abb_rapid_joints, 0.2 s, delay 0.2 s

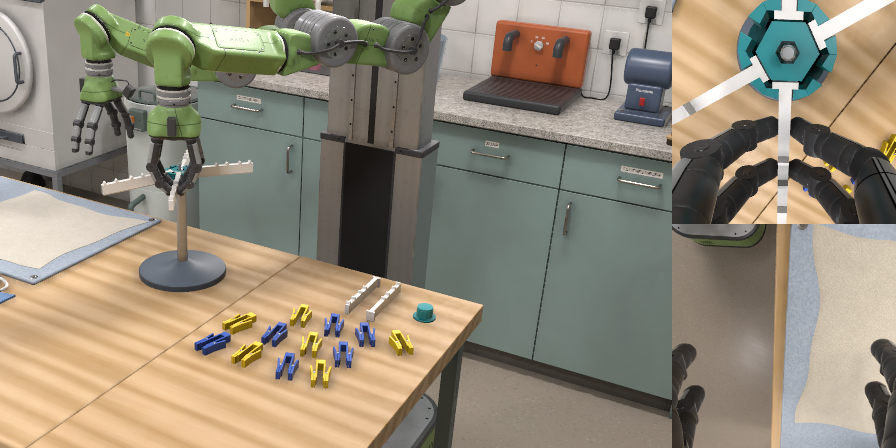R joints 46 -24 74 62 120 148 70, 346 -473 164, 0 0 -100, 100 7 0, 126, tips 18 -74 147, 18 74 147, -18 74 147, -18 -74 147. L joints -29 36 50 12 41 -121 12, 589 -81 211, 1 1 -100, -52 85 0, 4, tips 18 10 147, 18 -10 147, -18 -10 147, -18 10 147. Torso joints 842. Base. Camera 1740 828 741, -83 -42 -38, -47 88 5
T_ROB_R: MoveAbsJ [46.3,-23.6,73.8,62.2,120.4,147.5,69.9], vmax, fine, tool0;
T_ROB_R: g_MoveTo 126.1;
T_ROB_R: Set_thumb [18.4,-73.8,146.7];
T_ROB_R: Set_index [18.4,73.7,146.7];
T_ROB_R: Set_middle [-18.4,73.7,146.7];
T_ROB_R: Set_ring [-18.4,-73.7,146.7];
T_ROB_L: MoveAbsJ [-28.9,35.8,50.2,12.2,41.2,-121.2,11.8], vmax, fine, tool0;
T_ROB_L: g_MoveTo 4.0;
T_ROB_L: Set_thumb [18.5,9.6,147.1];
T_ROB_L: Set_index [18.4,-10.4,147.5];
T_ROB_L: Set_middle [-18.4,-10.3,147.2];
T_ROB_L: Set_ring [-18.4,9.9,146.8];
Set_torso [842.0];
Set_base [0.0,0.0,0.0];

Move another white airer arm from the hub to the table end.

T_ROB_R: Set_middle [-18.4,73.6,146.7];
T_ROB_L: MoveAbsJ [-29.8,35.3,56.4,10.8,41.6,-125.7,14.9], vmax, fine, tool0;
T_ROB_L: g_MoveTo 0.0;
T_ROB_L: Set_thumb [18.5,-7.4,139.1];
T_ROB_L: Set_index [18.4,10.6,136.5];
T_ROB_L: Set_middle [-18.4,12.6,136.2];
T_ROB_L: Set_ring [-18.4,-10.0,136.8];
Set_base [-0.1,-0.2,0.0];
